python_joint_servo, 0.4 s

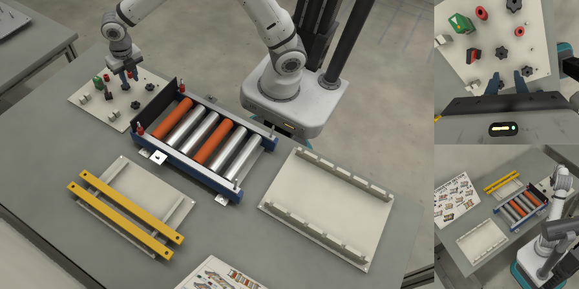R joints 50 29 97 0 53 55, 412 -420 902, 0 0 -100, -96 26 0, 32. Torso joints 416. Base. Camera 910 269 1722, -46 -29 -84, -56 83 2
arm.servo_j([0.875, 0.513, 1.699, 0.003, 0.931, 0.961])
arm.gripper.move(0.032)
torso.move(0.416)
base.move(0.000, 0.000, 0.000)

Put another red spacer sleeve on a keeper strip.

arm.servo_j([1.016, 0.572, 1.627, 0.002, 0.946, 0.994])
